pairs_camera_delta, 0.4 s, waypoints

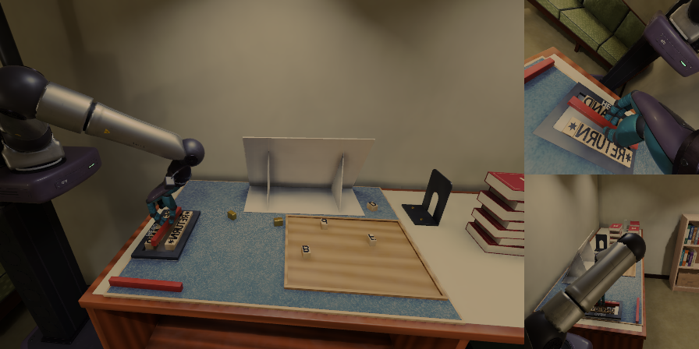R -288 139 799, 9 90 43, -99 5 11, 9, tips 15 34 124, 23 58 125, 6 57 125, -10 42 56, -22 42 51. Base. Camera 544, -1 -90 -44

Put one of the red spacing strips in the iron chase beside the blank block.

position x=-2 y=+2 z=+6 rotation rx=-4.3 ry=-3.0 rz=-1.7 grip=-9 thumb thumb_x=+0 thumb_y=+16 thumb_z=-5 index index_x=-1 index_y=-8 index_z=-3 middle middle_x=+0 middle_y=-8 middle_z=-3 ring ring_x=+0 ring_y=+0 ring_z=+0 little little_x=+1 little_y=-1 little_z=+1 | base forward=+0 left=+0 turn_left=+0.0
